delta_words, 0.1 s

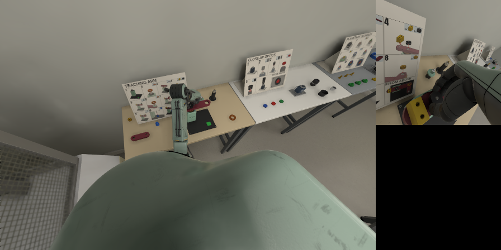R 17 655 533, -1 100 0, 62 0 78, 27, tips 20 34 148, 31 79 150, 8 80 150, -13 50 70. Base. Head -34 60. Camera 830, 0 87 50, 100 0 0

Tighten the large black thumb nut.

R right 0 tipnear 1 cw 21 close 15t501513497i499493498m500493498r500501499 B500500500 E501500
